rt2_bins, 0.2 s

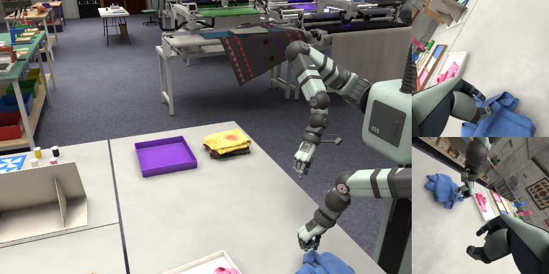R 394 -62 208, 6 0 -100, 84 54 4, 15, tips 13 20 104, 13 59 105, 6 36 62, -8 34 55. L 486 152 79, -21 7 -98, -93 30 22, 7, tips 13 -25 105, 13 -53 105, 5 -37 62, -8 -34 56. Base. Camera 1043 870 893, -26 -86 -44, -95 30 -3

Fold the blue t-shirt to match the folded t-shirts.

0 128 128 128 128 128 128 207 128 128 128 128 128 128 128 128 128 128 128 128 128 128 122 128 130 126 230 128 128 128 128 128 128 128 128 128 128 128 128 128 128 128
